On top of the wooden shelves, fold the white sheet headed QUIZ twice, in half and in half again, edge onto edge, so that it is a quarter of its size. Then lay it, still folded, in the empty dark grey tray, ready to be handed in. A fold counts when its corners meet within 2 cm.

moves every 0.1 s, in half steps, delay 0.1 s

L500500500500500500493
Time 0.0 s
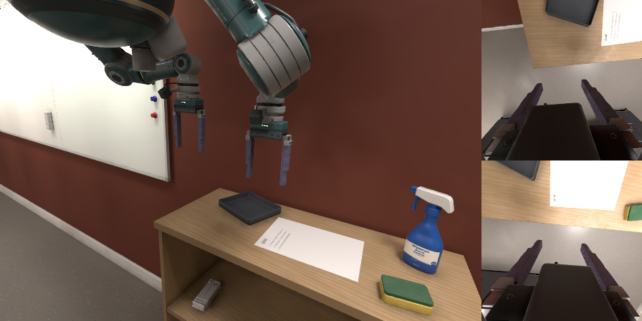C516 R516553395500600500585500447080e509489340 L462543433500600500585500447080e409487451

L507498504501504498500
L519494512503508495477
L539486524505516489500
L559480534508526484461
L573474538508532479500
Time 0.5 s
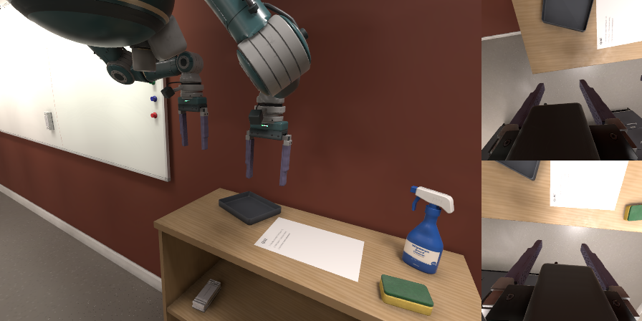C516 R516553395500600500585500447080e509489340 L469541437506600502579496439063e412484452

L578472537509534477477
L579470532509534477500
L579468525511534479500
L579468521511534479500
L578468515509534477500
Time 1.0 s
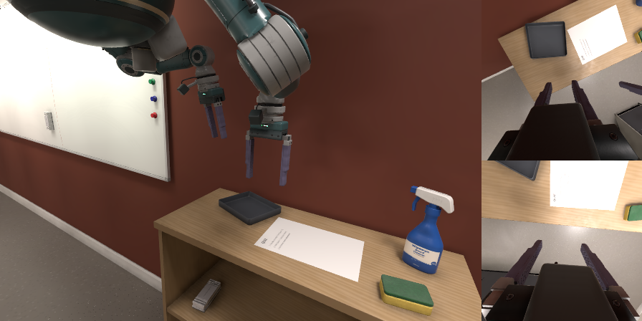C516 R516553395500600500585500447080e509489340 L488534444525597506557490418040e418478453

L578466511509534477500
L574466506509534477500
L574464501510534476500
L574464499509534477500
L574462491509534477500
